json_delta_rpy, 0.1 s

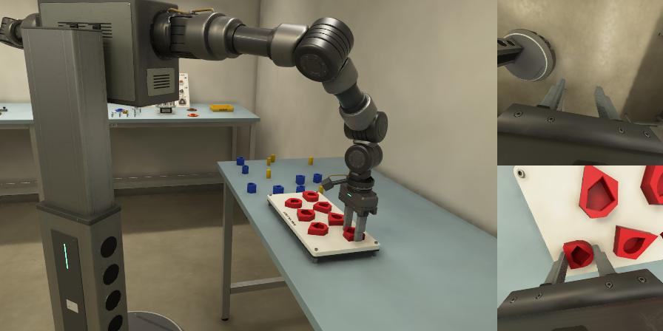R 134 -728 900, 0 0 -100, 76 66 0, 46. L 344 479 1005, 0 0 -100, 84 54 0, 56. Base. Camera -783 -839 1357, 86 40 -31, 43 -90 4

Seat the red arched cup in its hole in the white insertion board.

{"right": {"grip": 0.55}}
